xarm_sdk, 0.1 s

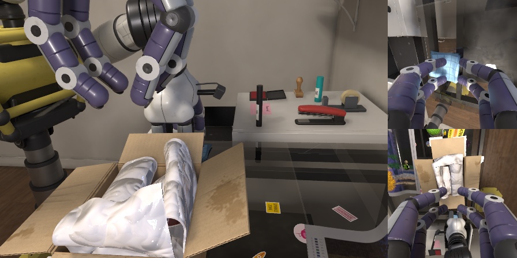R 816 -369 1050, 0 0 -100, -97 -25 0, 28, tips 30 -27 235, 29 27 234, -29 27 234, -29 -27 235. L 729 -78 792, -6 31 -95, 20 -93 -32, 34, tips 30 30 234, 29 -29 235, -29 -29 234, -29 29 234. Camera 1032 -636 1125, -41 82 -40, 91 41 -7
right.set_servo_cartesian([816.1, -369.2, 1050.4, -179.7, 0.1, -75.8])
right.set_gripper_position(119)
right.move_thumb(29.8, -26.7, 234.6)
right.move_index(29.5, 27.1, 234.4)
right.move_middle(-29.5, 27.4, 234.2)
right.move_ring(-29.5, -27.2, 234.6)
left.set_servo_cartesian([728.8, -78.1, 792.0, -161.4, -0.4, 11.8])
left.set_gripper_position(143)
left.move_thumb(29.5, 30.2, 233.6)
left.move_index(29.5, -29.4, 234.8)
left.move_middle(-29.5, -29.3, 234.4)
left.move_ring(-29.5, 28.9, 234.3)

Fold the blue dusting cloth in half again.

right.set_servo_cartesian([816.4, -369.0, 1050.3, -179.8, 0.1, -75.8])
right.set_gripper_position(120)
right.move_index(29.5, 27.8, 234.7)
right.move_middle(-29.5, 28.1, 234.5)
right.move_ring(-29.5, -27.1, 234.5)
left.set_servo_cartesian([728.6, -76.8, 792.3, -168.4, 0.6, 8.7])
left.set_gripper_position(172)
left.move_thumb(29.5, 37.0, 235.3)
left.move_index(29.5, -29.3, 234.8)
left.move_middle(-29.5, -29.2, 234.4)
left.move_ring(-29.5, 29.4, 234.4)
